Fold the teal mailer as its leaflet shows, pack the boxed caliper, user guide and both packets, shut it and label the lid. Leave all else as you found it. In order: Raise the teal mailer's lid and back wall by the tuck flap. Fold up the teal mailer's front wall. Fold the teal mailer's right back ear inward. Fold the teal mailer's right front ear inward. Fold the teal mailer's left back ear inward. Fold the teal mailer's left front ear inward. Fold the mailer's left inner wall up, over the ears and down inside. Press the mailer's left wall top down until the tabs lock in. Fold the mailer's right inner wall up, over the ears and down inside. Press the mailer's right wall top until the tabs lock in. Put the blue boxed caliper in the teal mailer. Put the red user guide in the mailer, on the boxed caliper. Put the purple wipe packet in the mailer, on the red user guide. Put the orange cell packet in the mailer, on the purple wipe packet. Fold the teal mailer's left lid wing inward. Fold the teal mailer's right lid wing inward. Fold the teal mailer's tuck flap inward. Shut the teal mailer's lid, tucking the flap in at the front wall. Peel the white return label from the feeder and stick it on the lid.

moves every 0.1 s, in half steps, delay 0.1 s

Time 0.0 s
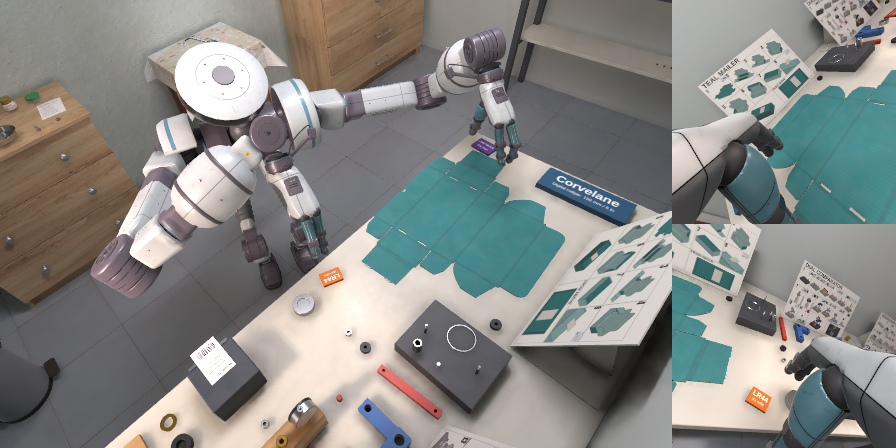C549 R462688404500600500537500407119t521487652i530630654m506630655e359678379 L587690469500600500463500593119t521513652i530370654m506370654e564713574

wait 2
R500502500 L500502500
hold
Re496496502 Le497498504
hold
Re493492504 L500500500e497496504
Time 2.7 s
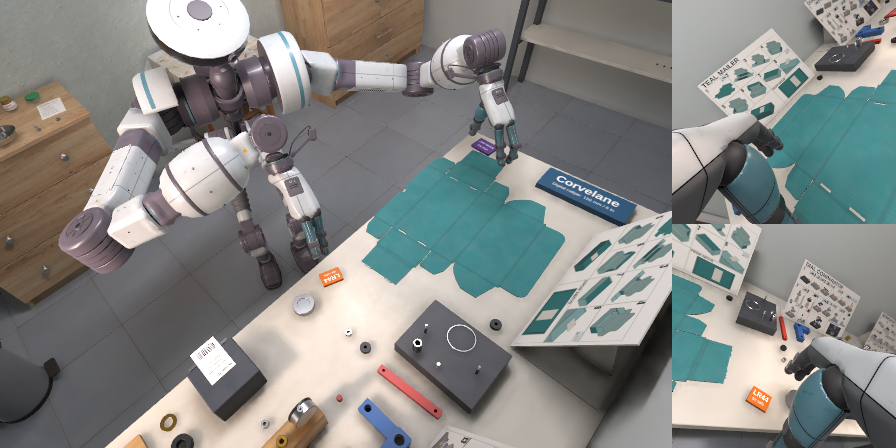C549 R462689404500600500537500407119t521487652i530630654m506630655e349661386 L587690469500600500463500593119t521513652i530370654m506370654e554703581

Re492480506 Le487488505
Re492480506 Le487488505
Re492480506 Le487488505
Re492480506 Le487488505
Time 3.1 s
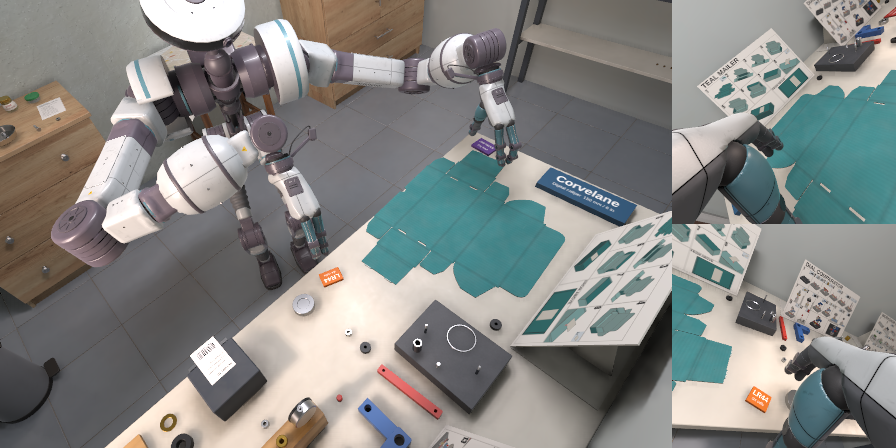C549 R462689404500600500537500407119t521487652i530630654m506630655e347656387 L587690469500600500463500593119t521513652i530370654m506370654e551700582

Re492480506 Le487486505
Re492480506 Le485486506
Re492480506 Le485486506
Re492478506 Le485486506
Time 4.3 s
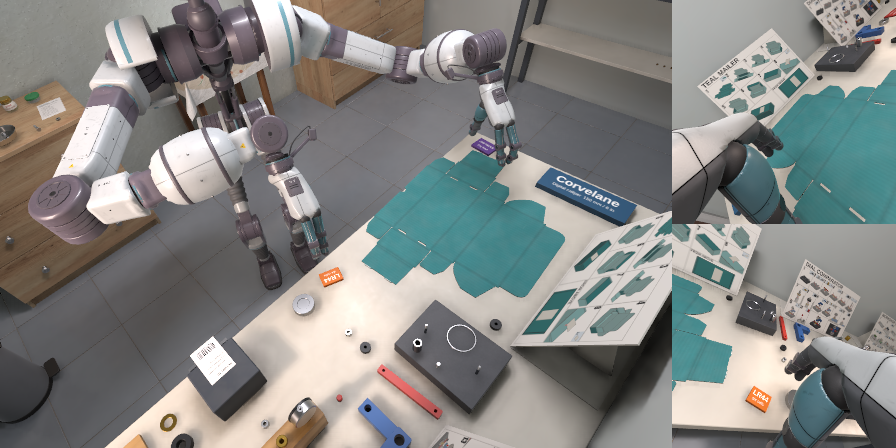C549 R462689404500600500537500407119t521487652i530630654m506630655e343641392 L587690469500600500463500593119t521513652i530370654m506370654e541690585

Re493470513 Le481480503
Re493470513 Le483480502
R500498500e495472512 Le486482503
Re497478511 Le488484502
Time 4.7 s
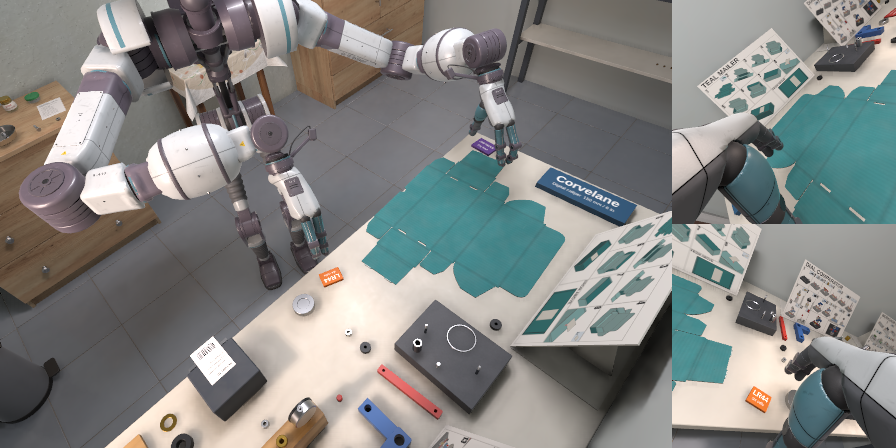C549 R462689404500600500537500407119t521487652i530630654m506630655e342635394 L587690469500600500463500593119t521513652i530370654m506370654e537686586

Re497480511 L500498500e488484502
R500496500e497478511 Le489486501
Re496480509 L500498500e489488501
Re498484508 Le491488500
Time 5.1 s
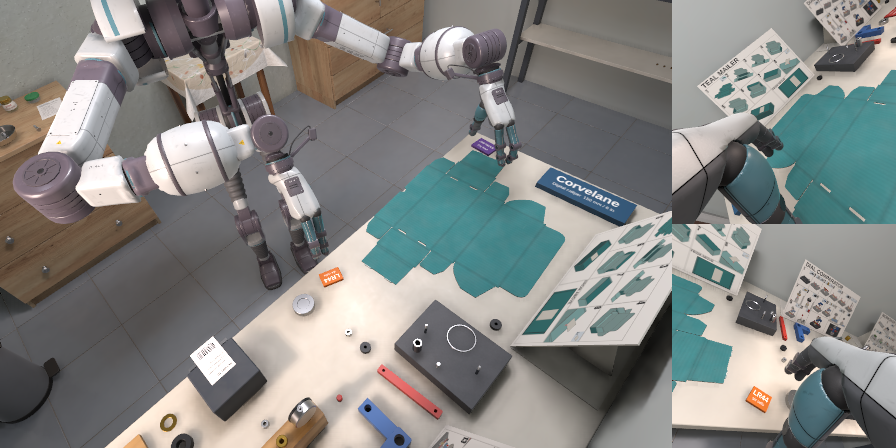C549 R462689404500600500537500407119t521487652i530630654m506630655e341630397 L587690469500600500463500593119t521513652i530370654m506370654e535682587

Re498484508 L500496500e494488501
Le494492501
R500496500 L500496500
Re497492504 Le497494499
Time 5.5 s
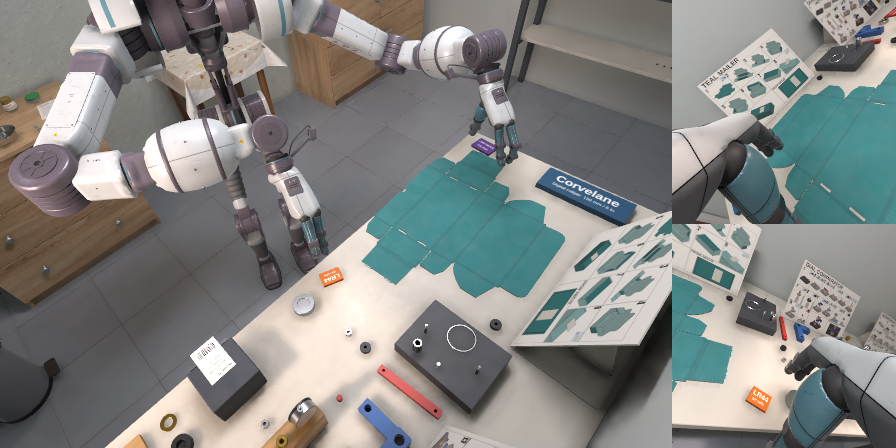C549 R462689404500600500537500407119t521487652i530630654m506630655e340627398 L587690469500600500463500593119t521513652i530370654m506370654e533680587

hold
hold
hold
L500498500
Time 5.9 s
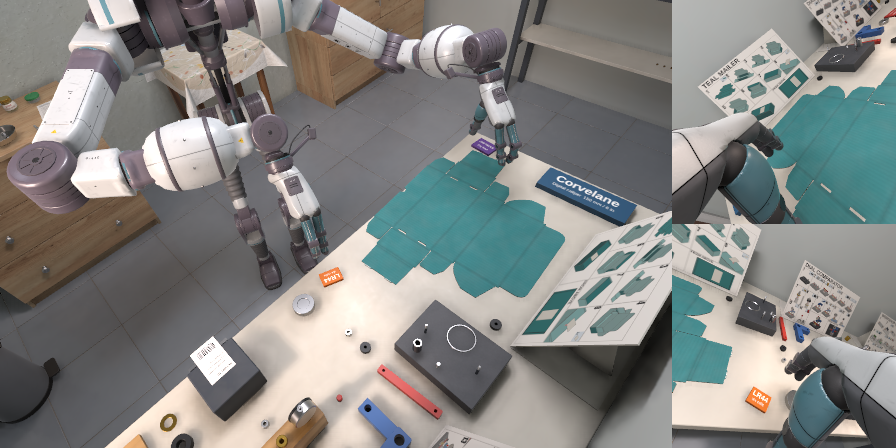C549 R462689404500600500537500407119t521487652i530630654m506630655e340626399 L586690469500600500463500593119t521513652i530370654m506370654e532679587

hold
hold
hold
R496498497 L498498496
R492498498 L495498491 B501501502
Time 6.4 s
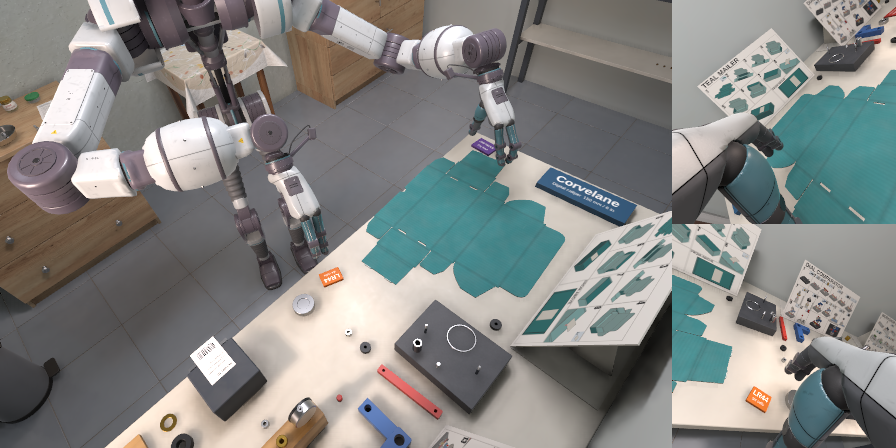C549 R462689404500600500537500407119t521487652i530630654m506630655e340626399 L586690469500600500463500593119t521513652i530370654m506370654e532680587

R486500496500502500500 L489498488500502500500 B501502505
R481500494500504500500 L486498483500504500500 B502503507
R474500494500504500500 L481500478500504500500 B502505508
R467498490500504500500 L477500474500504500500 B503506510
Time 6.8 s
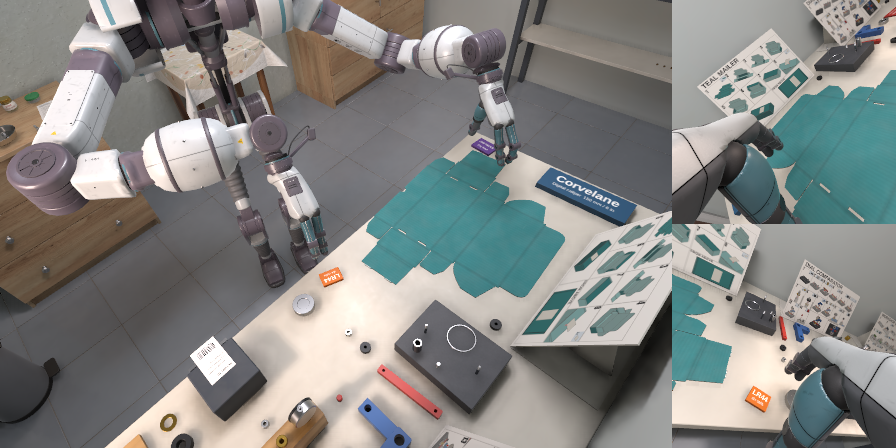C549 R462689404500600500537500407119t521487652i530630654m506630655e340626398 L586690469500600500463500593119t521513652i530370654m506370654e533679587

R460500490500504500500e462492502 L472500469500504500500 B504506512
R456498490500506500500e459490504 L468500465500506500500 B504507514
R449500486500506500500e454492504 L464498458498506501500 B504508516
R447500485500506500500e448496505 L462498455498506501500 B505509517
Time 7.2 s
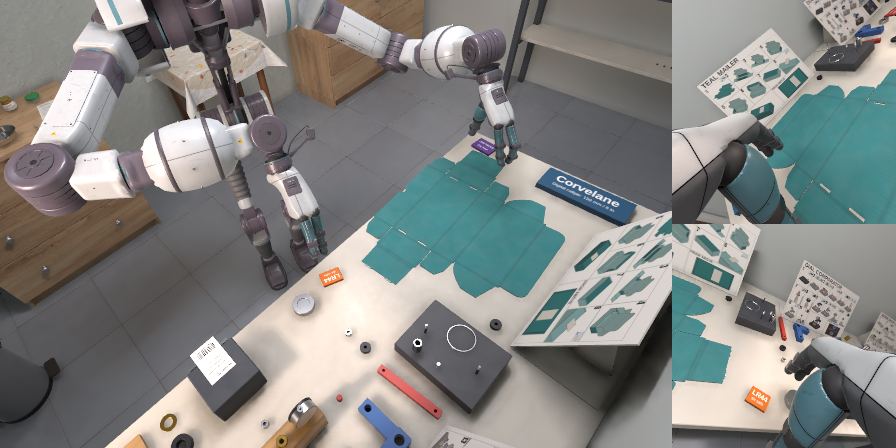C549 R462689404500600500537500407119t521487652i530630654m506630655e340625397 L586690469500600501463500593119t521513652i530370654m506370654e536680588

R442500486501508502500e445498507 L459502454500508500500 B505509518
R439496483500508500500e441494509 L456498448500508500500 B506510520
R434500483500508500500e437494509 L451500447500508500500 B506511521
R430502483501510502500e435496510 L448502446500510500500 B506511522
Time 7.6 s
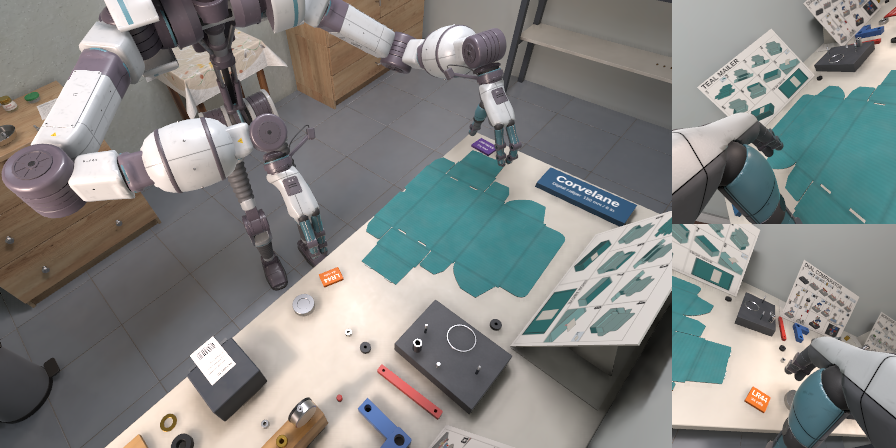C549 R462688404501600500537500407119t521487652i530630654m506630655e341624395 L586690469500600500463500593119t521513652i530370654m506370654e539681589

R429498482501510502500e431492512 L449498443498510501500 B506512523
R426500481500510500500e428492514 L445498441498510501500 B507512524
R424502482500510500500e424494516 L445500439500510500500 B507512524
R423500480501510502500e425492517 L445500439500510500500 B507512524
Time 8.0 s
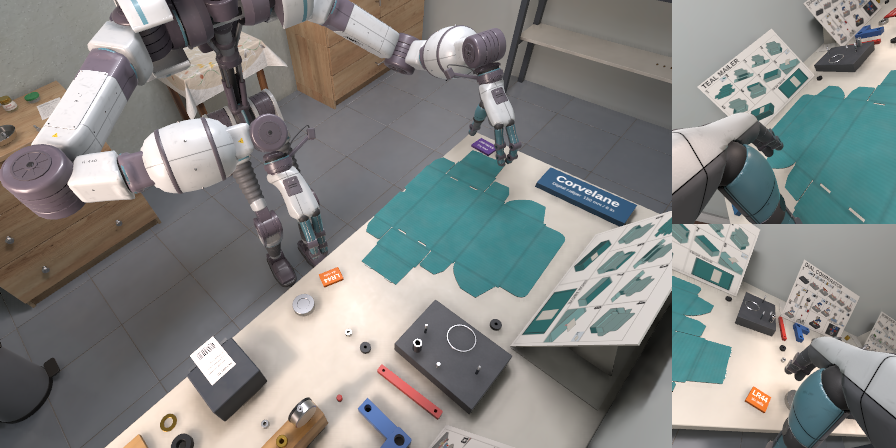C549 R462688404501600500537500407119t521487652i530630654m506630655e342623393 L586690469500600500463500593119t521513652i530370654m506370654e543683590

R422500481501508502500e424490518 L445498439500510500500 B507513524
R423500483500508500500e423490521 L445500439500510500500 B507513524
R425500483500510500500e425492522 L445500439498510501500 B506512524
R427498482500510500500e426490524 L447498440498508501500 B506512524
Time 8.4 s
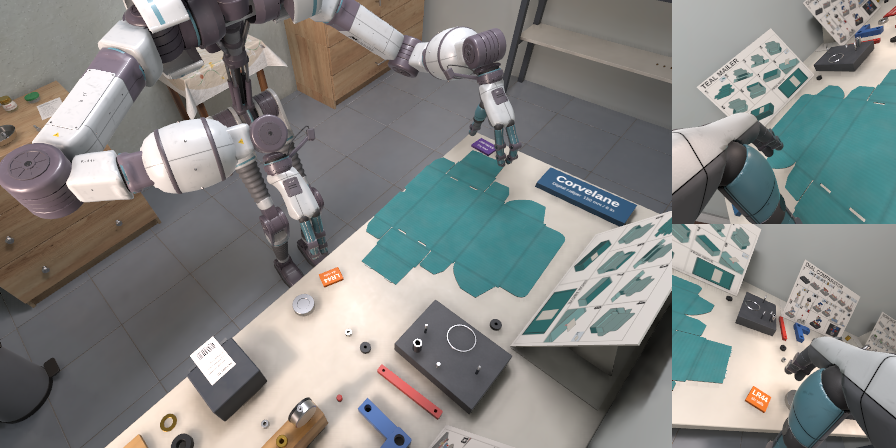C549 R462689404500600500537500407119t521487652i530630654m506630655e342621392 L586690469500600500463500593119t521513652i530370654m506370654e546686590

R426500481501510502500e428490523 L445500443500508500500 B506512523
R431498481501508502500e429488524 L449498443500510500500 B507511522
R434500483500508500500e432488525 L453500446500510500500 B506511521
R437500484498508501500 L455500447500508500500 B506510520
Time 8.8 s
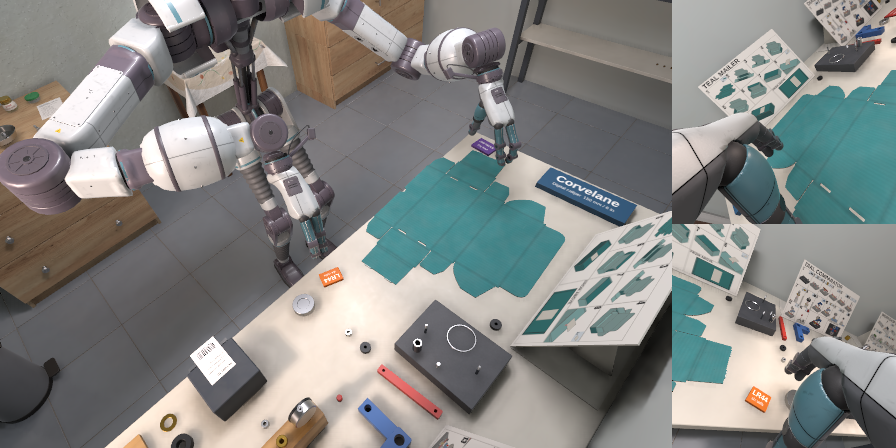C549 R462688404500600500537500407119t521487652i530630654m506630655e342619393 L586690469500600500463500593119t521513652i530370654m506370654e549688589

R440502485498508501500 L454502452500508500500 B505510519
R444498485500508500500 L458498456500506500500 B505509518
R448500487 L463498461500506500500 B505508517
R453500489501506502500 L467500463500506500500 B504507515
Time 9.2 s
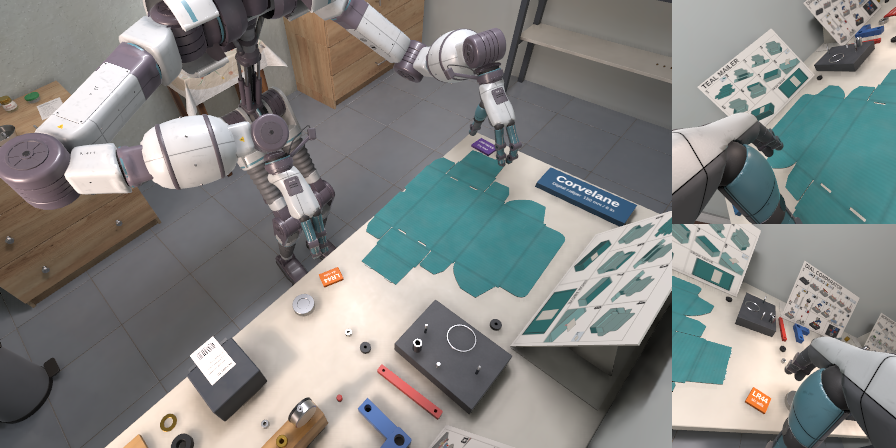C549 R463688404500600500537500407119t521487652i530630654m506630655e342617395 L586690469500600500463500593119t521513652i530370654m506370654e551690589

R460500490500506500500 L470500466500506500500 B504507513
R466500491500506500500 L476500472 B503506511
R471498493 L481498478498504501500 B503505509
R478500493500502500500 L483500482 B502504507
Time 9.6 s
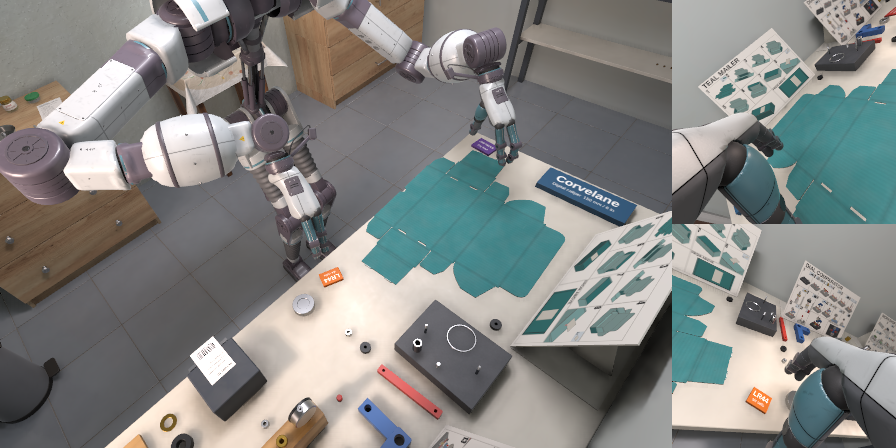C549 R463688404500600500537500407119t521487652i530630654m506630655e343616396 L587690469500600500462500593119t521513652i530370654m506370654e553691589

R484500495500502500500 L488498486500502500500 B501502505
R489500497 L494500492 B501501503
L496500497
hold
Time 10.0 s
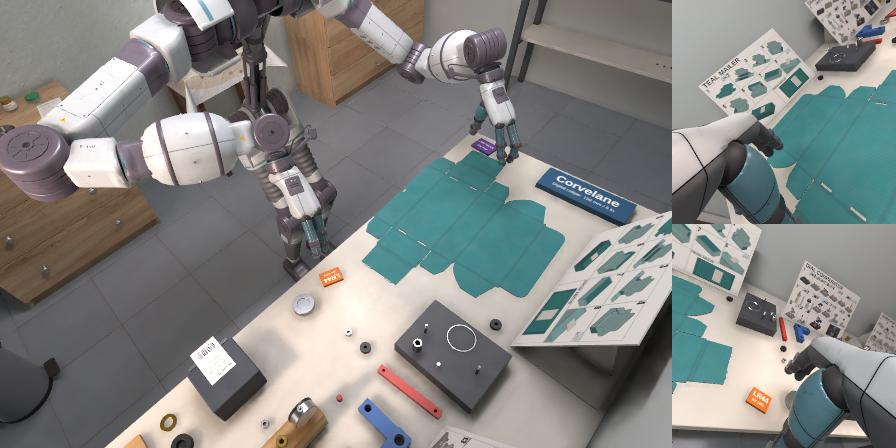C549 R463688404500600500537500407119t521487652i530630654m506630655e342615397 L587690469500600500462500593119t521513652i530370654m506370654e553691589

hold
hold
hold
Ri498500500m500490500
Ri496500500m500463493
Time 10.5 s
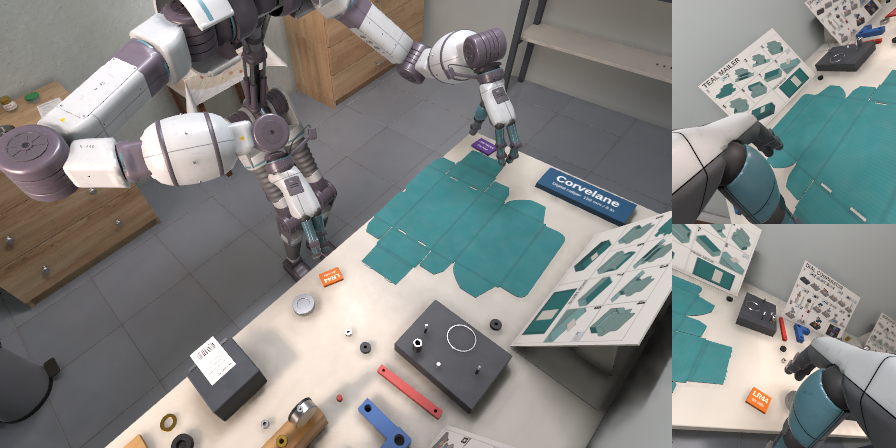C549 R463688404500600500537500407119t521487652i530630654m506630655e342615397 L587690469500600500462500593119t521513652i530370654m506370654e553691589

Ri493500499m501436468
Ri494500499m502441450
Rm503467450
hold
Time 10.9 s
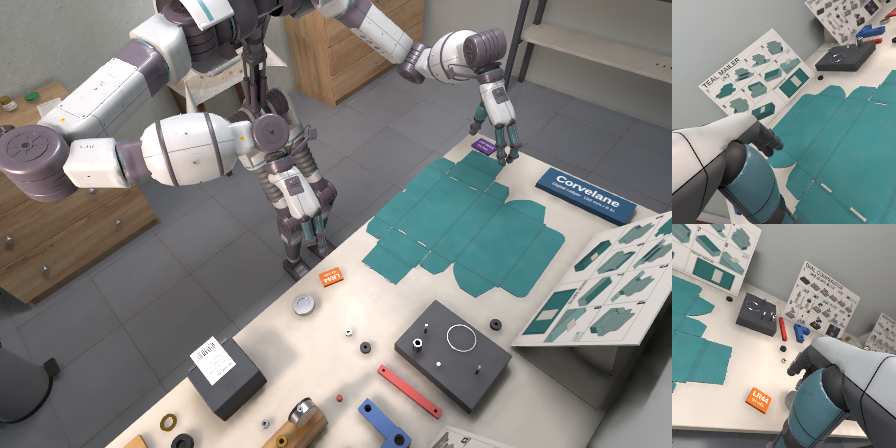C549 R463688404500600500537500407090t521486652i523629653m507565622e342615397 L587690469500600500462500593119t521513652i530370654m506370654e553691589

Rm501498490
Rm500500497
hold
Rm500500499
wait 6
R543504491503496501500t500504501i500496501 L494504492500512500500
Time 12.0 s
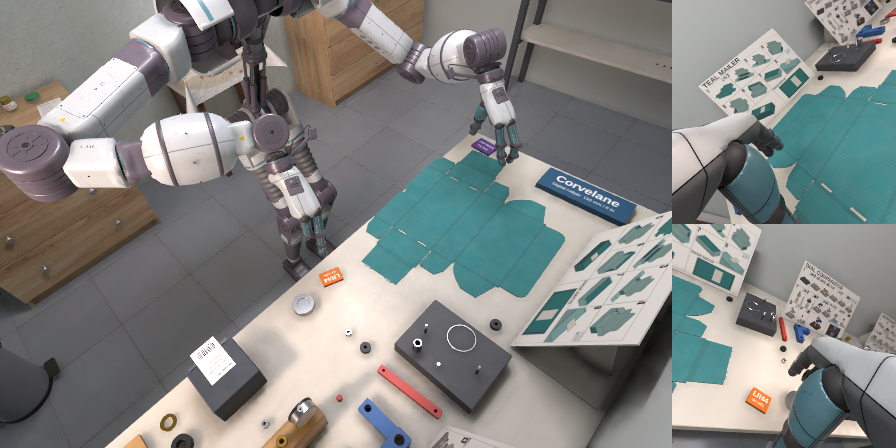C549 R463688404500600500538500407085t521486652i522629653m508555593e342615397 L587690469500600500462500593119t521513652i530370654m506370654e553691589

R584508480504490503500t500502500i499492502 L487508484499522498500
R606512473505488504500t500504501 L490514481499526498500t500499500i500501500m500501500
R604512474505490504500t500505501i500495501e596512467 L490514481499528498500
R600510476504490503500t500508501i500495500e591506471 L486508483500528500500i500501500
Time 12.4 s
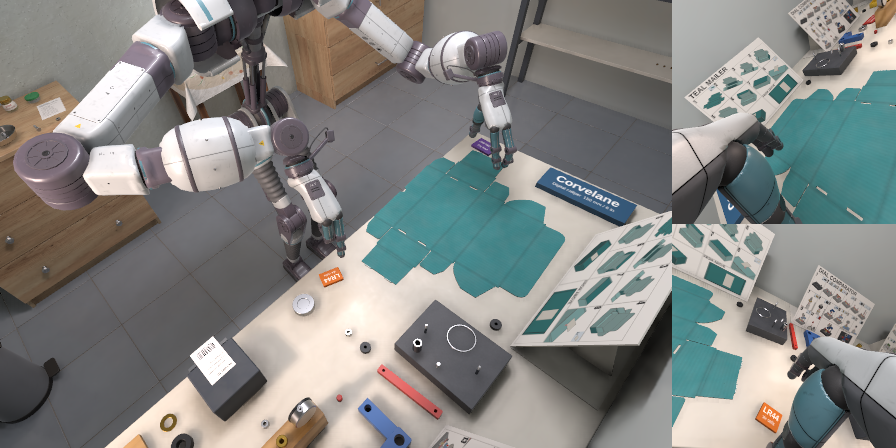C549 R477690401498600502543503410079t522489652i521623654m508555593e356618392 L585691467501600500475500597119t521513652i530371654m506370654e554691588

R596506476503488501500t500508500i500495500e588506478 L482506483500526500500t500499500m500501500
R598504475504488500500i500495500e586508483 L482506483499526498500
R601498473505488502500t500504500i500495500e588506487 L483504482499528498500t500499501i500501501m500502500
R606498473504488503500t500505500i500495500e592504489 L486504483499528498500
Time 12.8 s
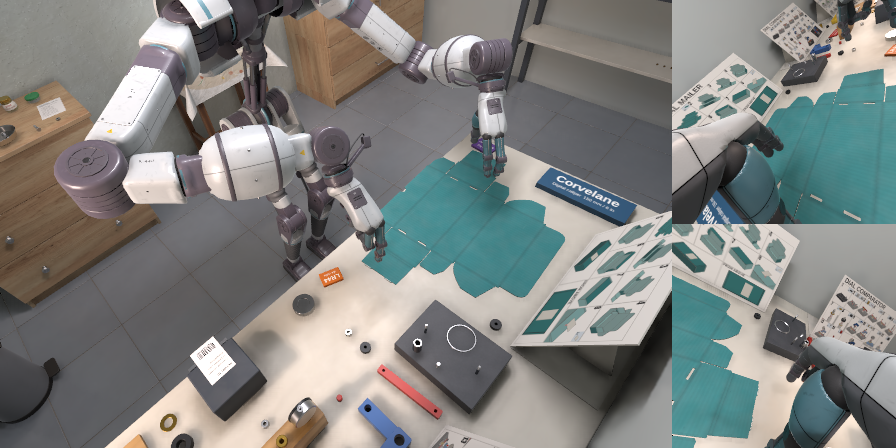C549 R498692396495600506550507414066t522499653i521616655m508555593e376619387 L581693463503600500495500600119t522512652i530372654m506371654e555690586

R607504474503490501500t500507500i500494500e594506493 L486510483500526500500
R606506477503490501500t500509500i500495500e593508495 L486510483498526501500
R603504476503488501500t500505500i500494500e591506501 L483506482497528499500t500499500i500501500m500501500
R601506473503488501500t500506500i500495499e591506505 L481508481499528498500
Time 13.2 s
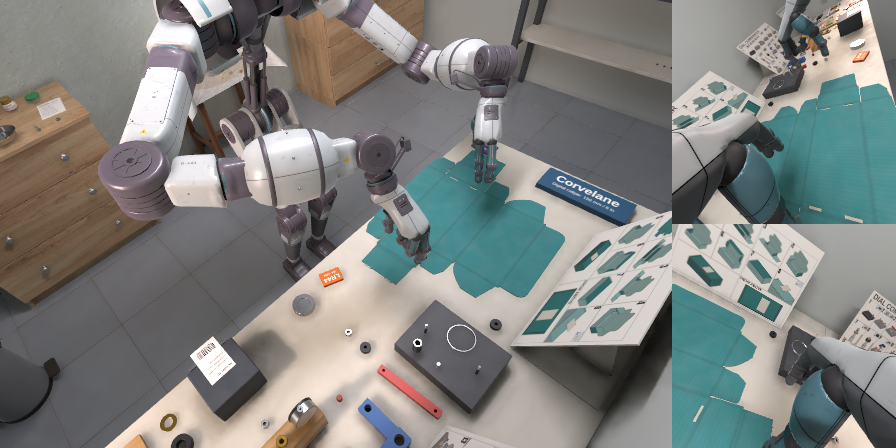C549 R521692390492599509556512418055t522506653i521609655m508555593e397620385 L578694459503600499516501599118t522511653i530373654m506373654e557688582

R600504471503490501500t500504499i500494495e589504509 L483506482500526500500m500501500
R599506474504490500500t500507494i500494492e589506513 L485508481500526500500m500501500
R598504475504488500500t501509486i501494490e588506516 L485508481499526498500t500499500i500501500m500501500
R596504476503488501500t502510482i502495490e590504520 L485506481499526498500m500501500
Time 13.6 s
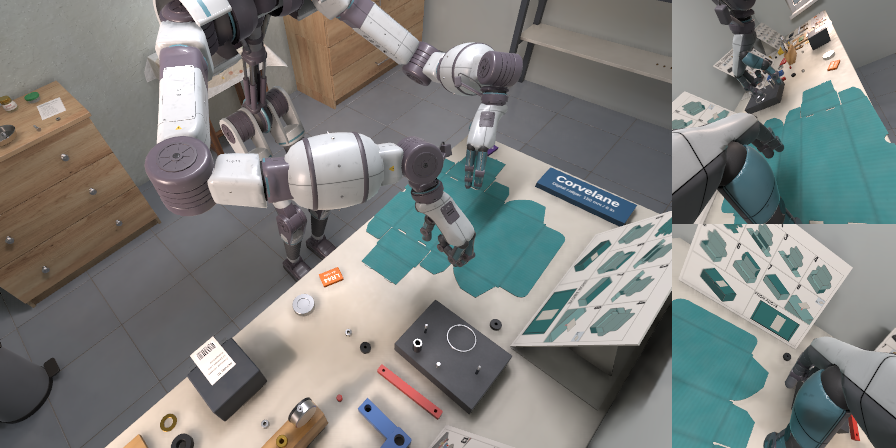C549 R543693385489599512563516424043t522514651i522600649m508555593e417621387 L575696455504600498535501593116t522510653i530374654m506374654e558687577

R594506477503490501500t502507487i502496491e593506525 L484508483500528500500i500501500m500501500
R598508479503490501500t501507494i502496493e597508532 L486504483500528500500m500501500
R596514485502492499500t500504498i501496496e595512537 L488506482499526498500t500499500m500501500
R590534502499494498500t500502499i501496498e590520540 L488516482499524498500m500501500
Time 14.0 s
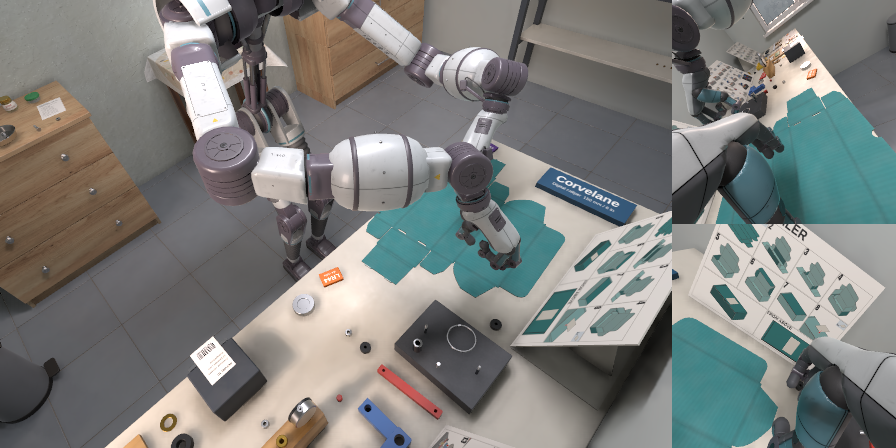C549 R563694380486598514569520430028t524525634i524593637m508555593e438622393 L571697451505600496554500584114t522509653i530375654m506375654e559685572

R583548519i500496499e582526542 L490524485500522500500
R578560531496498497500i500497500e577532547 L492534489500516500500
R577560534495500496500i500499500e576532552 L493542490499512498500
R577560534t500504499i500497499m500500498 L494558494
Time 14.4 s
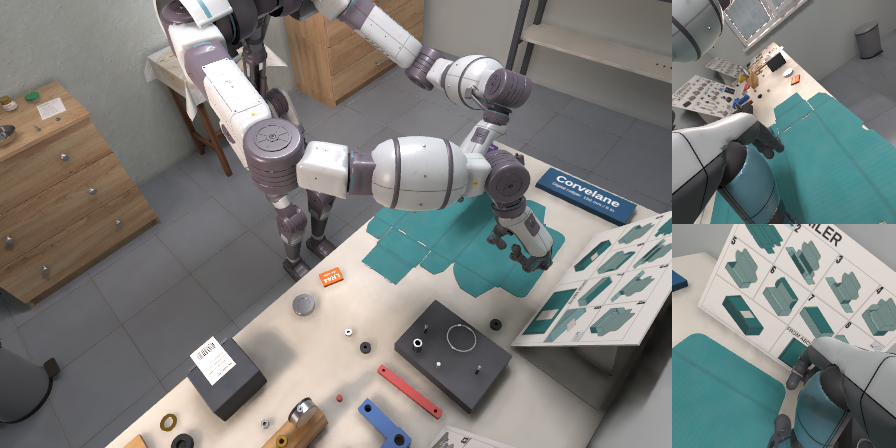C549 R582703383485598515571521433023t524527633i525588635m508555593e457627402 L569703447505600496567500575112t522508653i530375654m506375654e558685567

R568562534495500496500t500501500i500499500m500499500 L497568499500502500500
R541542521t500501500i500498500m500499500 L497550504
R514516506i500501501m500500501
R498498496i500501500
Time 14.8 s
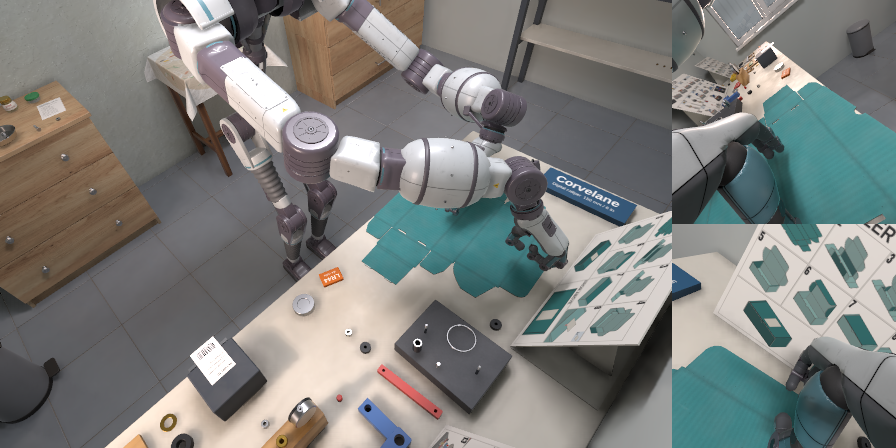C549 R596715390486598513571519432020t524529633i525586635m508554593e471634414 L568715447505600495569500572112t522508653i530375654m506375654e555688568

hold
hold
hold
R504502500 L504502500
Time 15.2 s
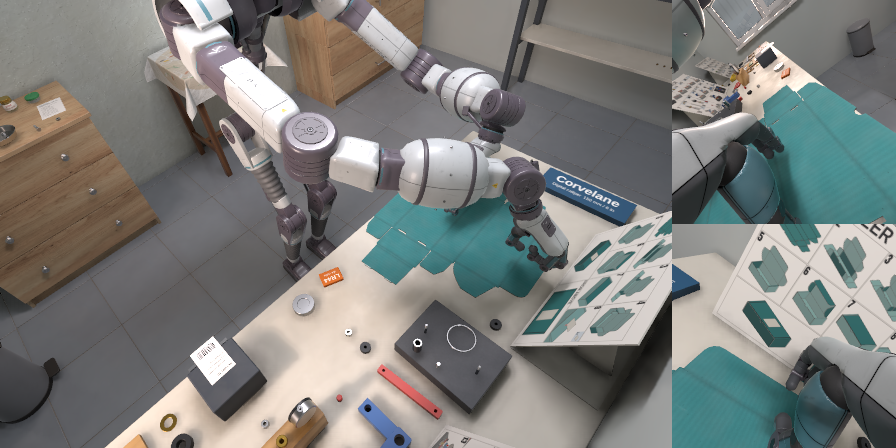C549 R595715390488598512571517432021t524529633i525587635m508554593e470634414 L568714447505600495569500572112t522508653i530375654m506375654e555688568

hold
hold
hold
L501520497
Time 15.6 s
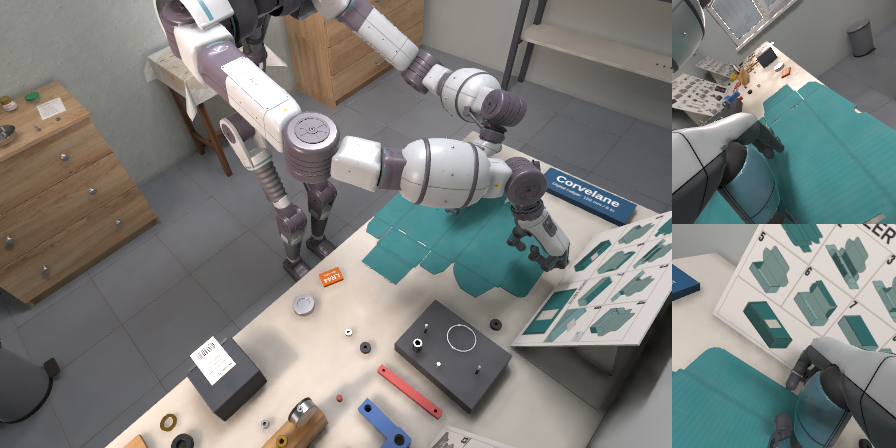C549 R596715390487598512571517432021t524529633i525587635m508554593e471634414 L569715447505600495569500573112t522508653i530375654m506375654e555688568

L503540496
L502538499
L502520499
L501512502
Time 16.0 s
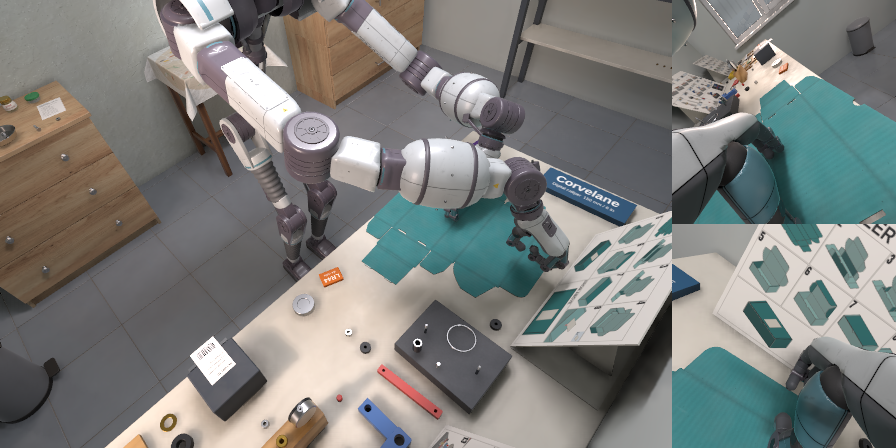C549 R596715390487598512571517432021t524529633i525587635m508554593e471634414 L569720446505600495569500572112t522508653i530375654m506375654e554690568

L501512502502500499500
Lt500500501
Lm500501501
Li500501500
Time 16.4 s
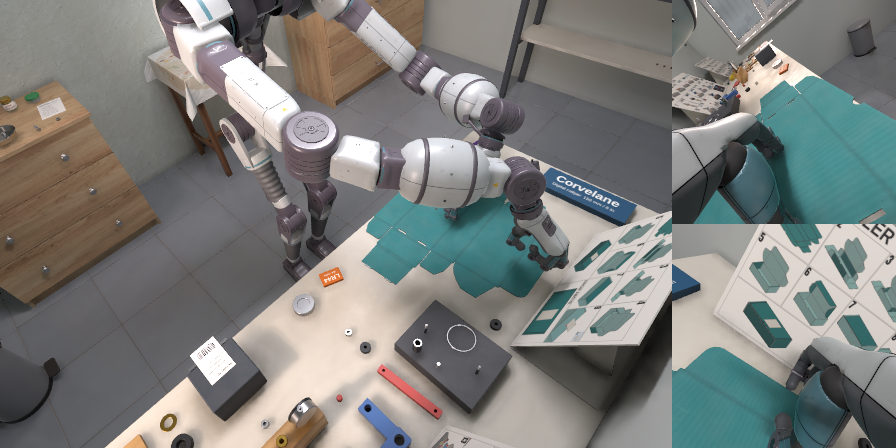C549 R596715390488598512571517432021t524529633i525587635m508554593e471634414 L569721446504600494569501572113t521508653i530375654m506375654e554690568

Lt500501500
hold
L501512502m500500501
L499514503
L491516500
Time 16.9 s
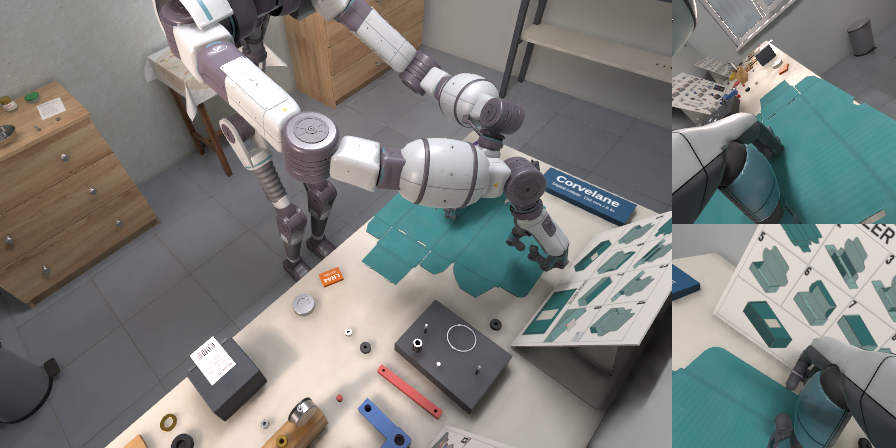C549 R596715390488598512571517432021t524529633i525587635m508554593e471634414 L569721446505600494569501572112t521508654i530376654m506376654e554690568

L480516497m500500502
L469514496
R502500499 L460512497t502499500m502497502
L460514497t502498500
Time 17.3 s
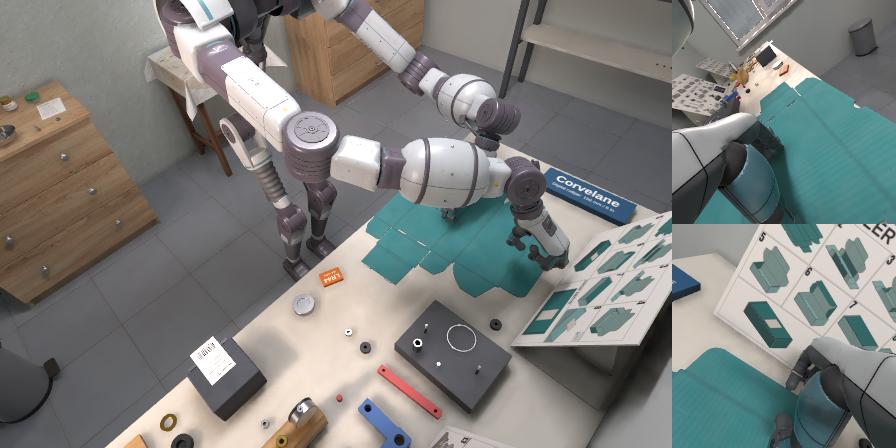C549 R596715390487598512571517432021t524529633i525587635m508554593e471634414 L565720446505600493569502573113t520510653i530376654m504378655e553691569

L464516497m503496500
L464516497t501498500
L463516495m503496500
L473516496
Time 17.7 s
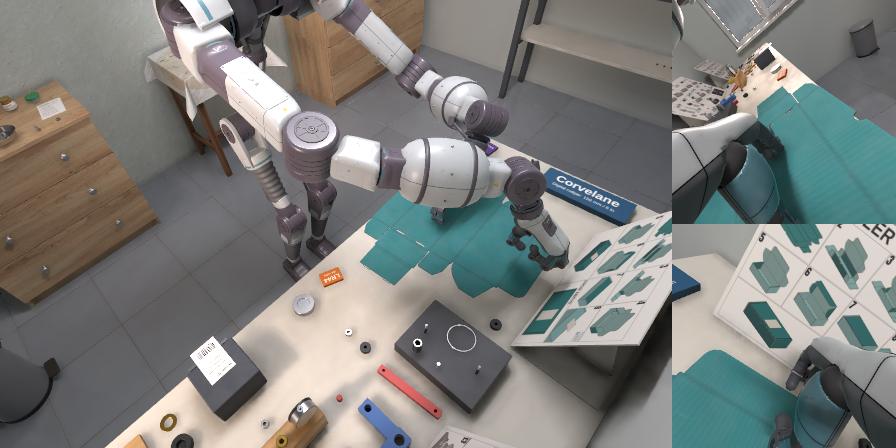C549 R596715390488598512571517432021t524529633i525587635m508554593e471634414 L558721445505600493568502573114t521510652i530376654m505376655e550693569

L486516499t502497501
L493516499t502496501
Lt502496502
hold
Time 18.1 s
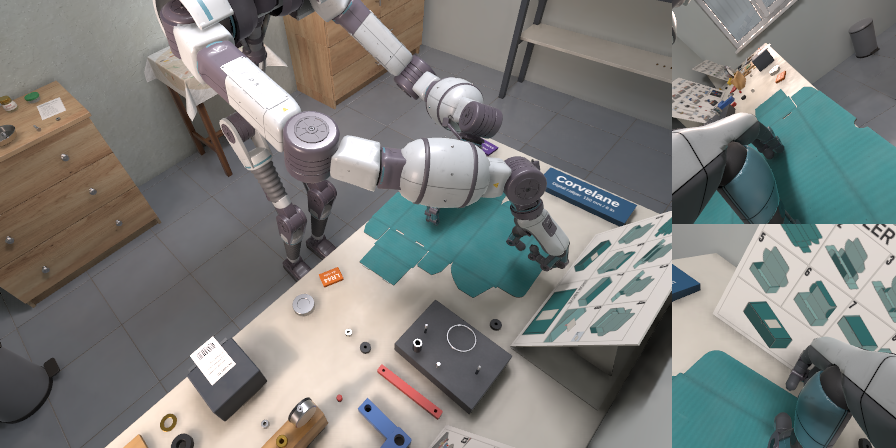C549 R596715390488598512571517432021t524529633i525587635m508554593e471634414 L555721444505600493568502573114t521510652i530376654m506376654e550694569

Lt502495502
R494502497 L499512503
R461506482497500499500 L518490508504502500500t502496501
R425508466496500497500e417498438 L543468518503502501500
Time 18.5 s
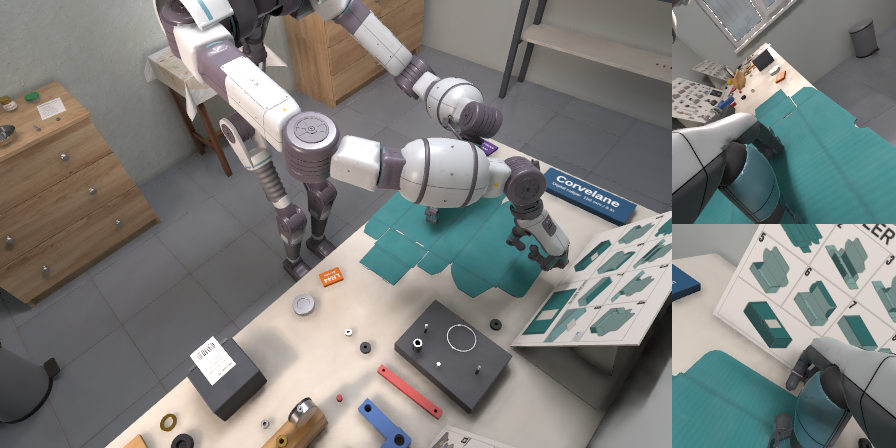C549 R595715390488598512571517432021t524529633i525587635m508554593e470634414 L555720444505600493568502573112t521508653i530376654m506375655e550694569

R405508454497500495500e397496431 L571462523497502504500m500501500
R402506453497500495500e395496440 L589476530496502505500t499503499m498502499
R404510456498500496500e400500449 L600492539495500507500
R414514462498500496500e410502460 L604496542495500507500m499501500
